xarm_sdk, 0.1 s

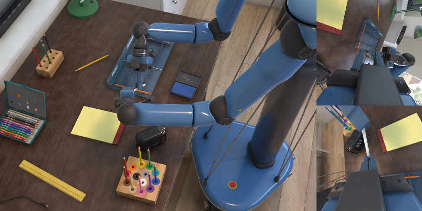R 505 -95 163, 21 68 -70, 84 -49 -23, 6. L 555 -29 206, -4 -81 -58, -12 -58 81, 32. Base. Camera 564 850 1357, -8 -57 -82, -98 18 -2
right.set_servo_cartesian([505.2, -94.9, 162.5, -161.9, -42.4, 47.2])
right.set_gripper_position(54)
left.set_servo_cartesian([555.3, -29.0, 206.1, 125.7, -4.1, -5.8])
left.set_gripper_position(289)
base.move(0.0, 0.0, 0.0)

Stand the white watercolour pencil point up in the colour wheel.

right.set_servo_cartesian([505.2, -94.9, 162.6, -161.9, -42.3, 47.1])
right.set_gripper_position(3)
left.set_servo_cartesian([556.1, -28.4, 206.2, 125.7, -4.2, -5.7])
left.set_gripper_position(0)
base.move(0.1, 0.1, 0.0)
